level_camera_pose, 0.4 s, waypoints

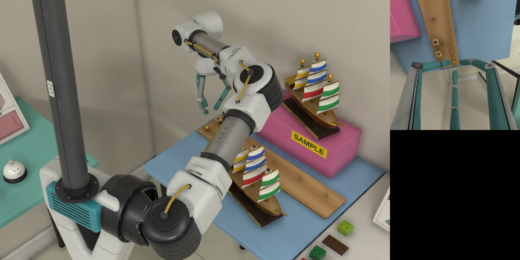R -1 1104 1366, 0 100 -2, -100 0 -5, 27, tips 0 -20 199, 17 10 199, -17 10 200. Base. Camera 1230, -3 66 75, 100 4 0
R500776592500600498400500495027t500500500i500500500m500500500 B500500500

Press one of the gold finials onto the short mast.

R497794597500600500400500502027
